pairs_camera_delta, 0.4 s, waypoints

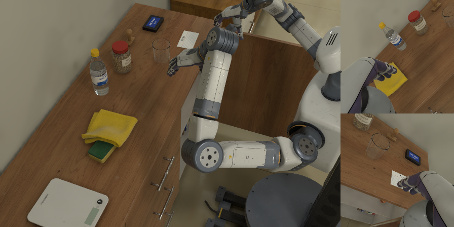R 236 -330 1614, 0 66 75, -84 -40 36, 96, tips 15 -12 123, 21 106 124, 4 106 125, -13 107 122, -28 104 102. L 67 -123 1301, 1 66 75, 84 40 -36, 96, tips 15 12 123, 21 -106 124, 4 -106 125, -13 -107 122, -28 -104 102. Base. Camera 1987, 0 -66 -75

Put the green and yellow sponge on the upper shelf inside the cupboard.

R: position x=+2 y=+0 z=-3 rotation rx=+0.2 ry=-0.1 rz=+0.1 | L: position x=+2 y=+1 z=-3 rotation rx=+0.2 ry=-0.2 rz=+0.1 | base forward=+25 left=+4 turn_left=-1.7
